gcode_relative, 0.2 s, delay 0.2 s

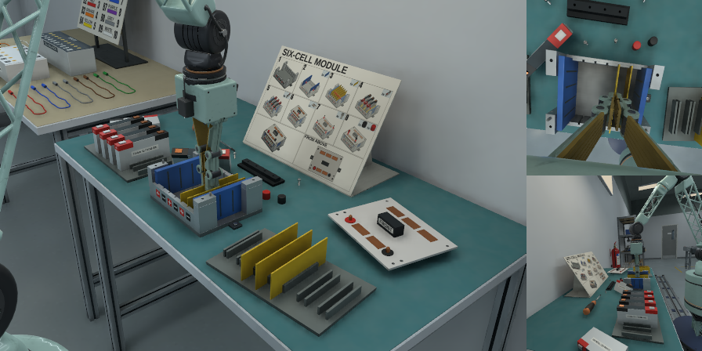R 276 -566 78, 0 0 -100, -100 -3 0, 2. Camera -680 3 668, 71 -53 -46, -60 -80 0

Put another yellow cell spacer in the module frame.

G91 G1 X-0.4 Y0.7 Z4.2 A0.0 B0.0 C0.0 S13.0
